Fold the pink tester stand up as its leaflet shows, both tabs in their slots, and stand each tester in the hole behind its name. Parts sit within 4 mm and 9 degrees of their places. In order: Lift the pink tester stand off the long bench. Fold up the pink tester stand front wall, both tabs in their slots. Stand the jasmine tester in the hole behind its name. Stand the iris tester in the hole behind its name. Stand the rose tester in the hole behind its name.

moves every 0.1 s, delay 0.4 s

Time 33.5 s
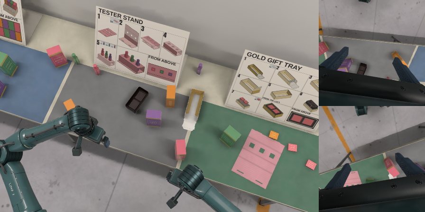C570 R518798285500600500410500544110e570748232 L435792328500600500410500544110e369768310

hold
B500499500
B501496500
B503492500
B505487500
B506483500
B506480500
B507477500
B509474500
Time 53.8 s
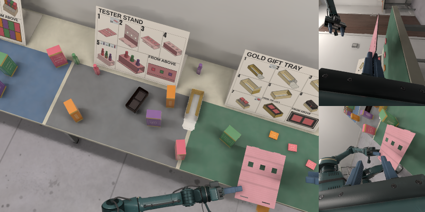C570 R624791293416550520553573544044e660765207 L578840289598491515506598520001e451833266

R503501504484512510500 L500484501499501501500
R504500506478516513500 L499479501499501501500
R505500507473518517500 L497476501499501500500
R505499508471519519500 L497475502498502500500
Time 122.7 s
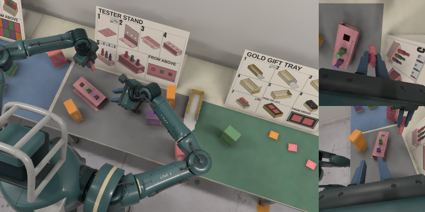C570 R447811378428566521529502596028e528785304 L418831424500600500553500585017e350763395

L489499485499504500500
L489502486500504501500
L490504487500504501500
L490505487500503500500
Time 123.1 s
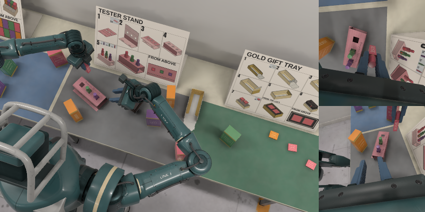C570 R447811378428566521529502596028e528785304 L414826419501600500560500580017e344760394

L491507488500503500500
L493508490
L496507493499501500500
L497505496e497499499
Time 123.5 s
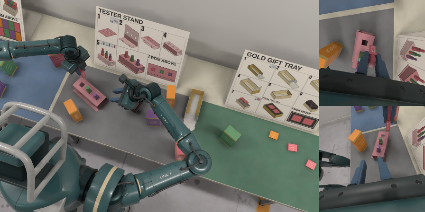C570 R447811378428566521529502596028e528785304 L409827412500600499564501577017e338759394

L498503498
L499501499
hold
hold
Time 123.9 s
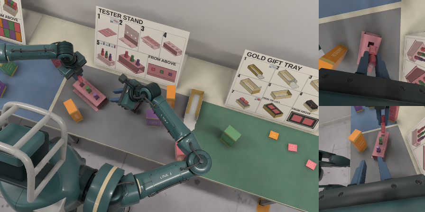C570 R447811378428566521529502596028e528785304 L406830408500600499567501575017e334761393

L501502500
L501504500
L500506500
L500508500
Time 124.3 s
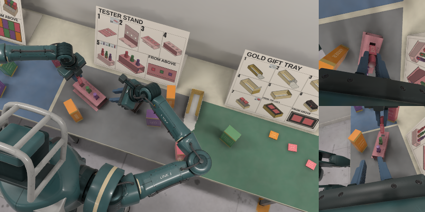C570 R447811378428566521529502596028e528785304 L405831407500600499567501575017e333760393

L500508500
L501508500
L501507500
L501504500
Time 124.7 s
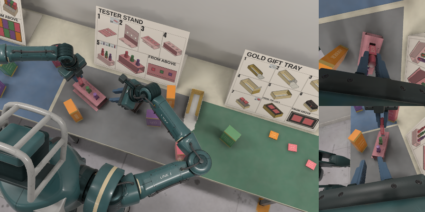C570 R447811378428566521529502596028e528785304 L406833407500600499567501575017e334761393

hold
L500501500
hold
hold
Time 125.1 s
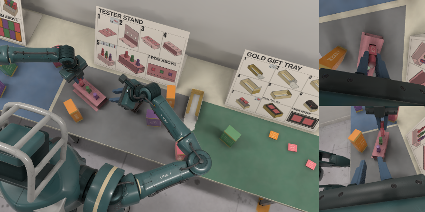C570 R447811378428566521529502596028e528785304 L406836407500600499567501574017e334763394

hold
L500501500
L500502500
L500503500
L500503500
L500503500
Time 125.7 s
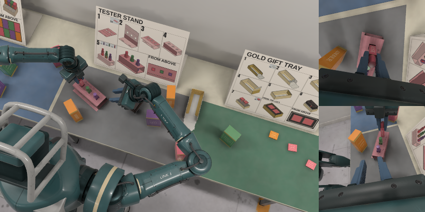C570 R447811378428566521529502596028e528785304 L406836407500600499567501574017e335763394

L500503500
L500503500
hold
hold
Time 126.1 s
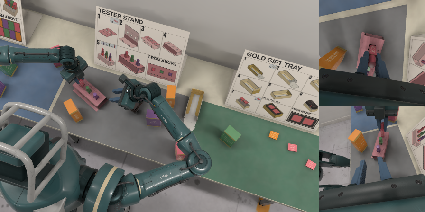C570 R447811378428566521529502596028e528785304 L406837407500600499567501574017e335764394

hold
L500504500
L500508500
L500510500
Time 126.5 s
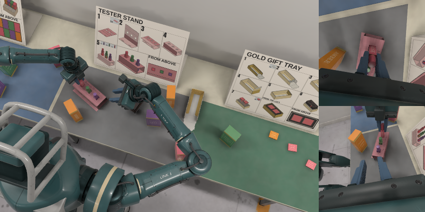C570 R447811378428566521529502596028e528785304 L406839407500600499567501574017e335764394

L500510500
L500510500
L499510500
L499509500
L500507500
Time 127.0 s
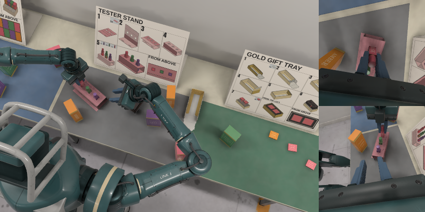C570 R447811378428566521529502596028e528785304 L406842407500600499567501575017e335766394

L501505500e501499500
L501504500
L500502500
L500502500
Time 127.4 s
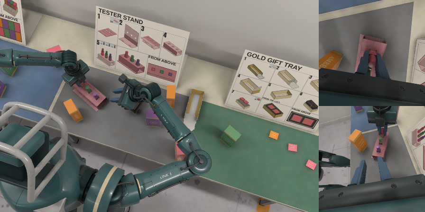C570 R447811378428566521529502596028e528785304 L406846407500600499567501575017e336768394

hold
hold
L500501500500500500515
L500500500500500500514
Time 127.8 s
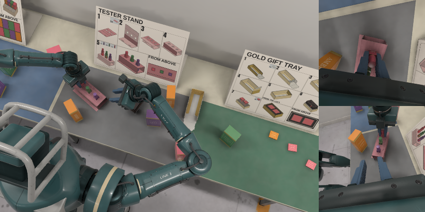C570 R448811378428566521529502596028e528786304 L406848407500600499567501575017e336768394

hold
hold
hold
hold
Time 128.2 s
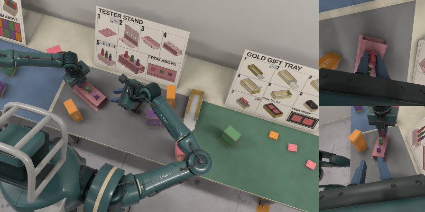C570 R447811378428566521529502596028e528786304 L406848407500600499567501575021e336768394

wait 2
R500500500500500500540 L500496501
R500500500500500500540 L500492501
R500500500500500500540 L500489500
R500500500500500500540 L499486499
R500500500500500500540 L500481499
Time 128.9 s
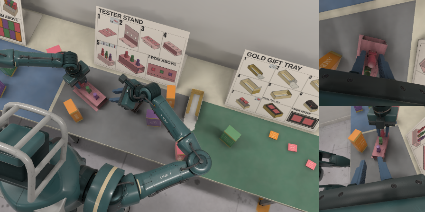C570 R447811378428566521529502596028e528786304 L406848407500600499567501575031e336768394

R500500500500500500540 L500477499
R500500500500500500540 L498477499
R500500500500500500533 L497479498500499500500e494487497
L497481498500498500500
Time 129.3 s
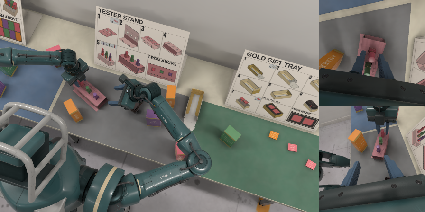C570 R447811378428566521529502596063e528786304 L406842407500600499567501575031e335766394

L497483498500496500500
L496484498500494500500
L495485498500493500540
L495485497500491500540
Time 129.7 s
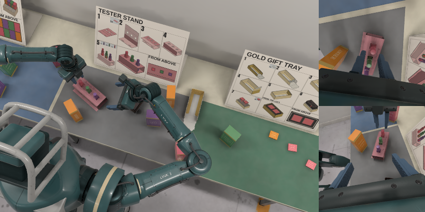C570 R447811378428566521529502596099e528786304 L405832407500600499566500575031e333761393

L495487496500489500540
L494488496500488500540
L494489496500487501540
L494490496500485501540
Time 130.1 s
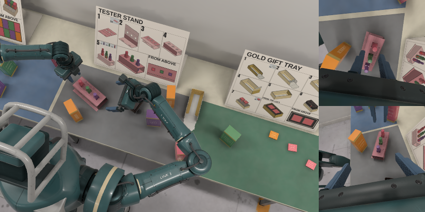C570 R447811378428566521529502596110e528786304 L403825406500600499558500581039e331758392

L494491496500485500540e493492496
L493492496500485500500
L493493496500485500500
L493494496499484500500
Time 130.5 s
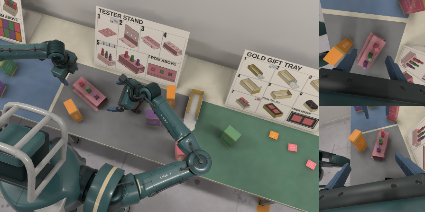C570 R447811378428566521529502596110e528786304 L401820404500600500542500591075e328756390

L492495496499484500500
L492496495500485500500
L493497495500486500500
L493498495500487501500
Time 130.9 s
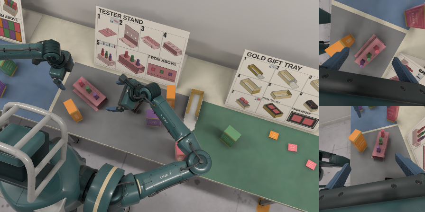C570 R447811378428566521529502596110e528786304 L398816402500600500519500598110e325753389

L492498495500487501500
L492498495500488500500e492495496
L492498495500491500500
L493499495500493500500
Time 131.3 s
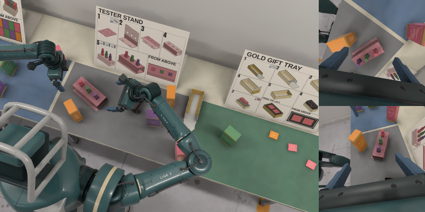C570 R447811378428566521529502596110e528786304 L394815400500600500496500600110e321752387

L493500495500494500500
L494500496500496500500
L496500496500498500500
L497499497500499500500
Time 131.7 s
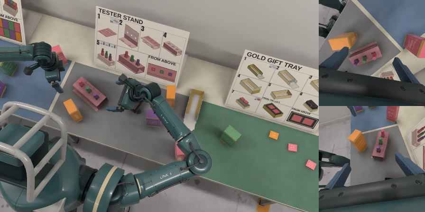C570 R447811378428566521529502596110e528785304 L391814398500600500480500598110e318751386

L498499498
hold
hold
hold
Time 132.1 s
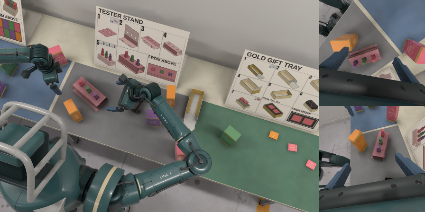C570 R447811378428566521529502596110e528785304 L389814396500600500474500597110e315751384

hold
hold
hold
hold
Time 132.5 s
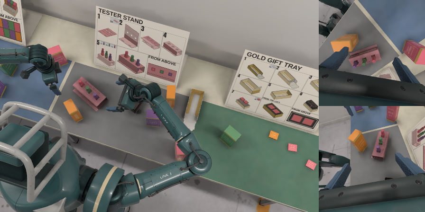C570 R448811378428566521529502596110e528785304 L388814396500600500474500597110e314751384

hold
hold
hold
hold
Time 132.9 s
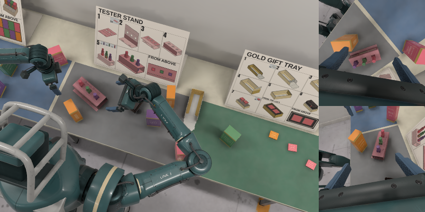C570 R447811378428566521529502596110e528785304 L388814396500600500474500597110e314751384

done
